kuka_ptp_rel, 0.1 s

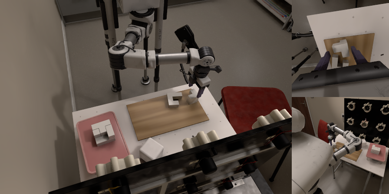R joints 38 102 -82 111 -75 93 -22, 666 148 86, -1 1 -100, 99 10 -1, 67. Torso joints 480. Base. Camera 1216 -295 902, -57 19 -80, 30 95 1

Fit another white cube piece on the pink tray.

PTP_REL {A1 -0.17, A2 -0.28, A3 -0.45, A4 0.07, A5 -0.42, A6 -0.31, A7 0.12}
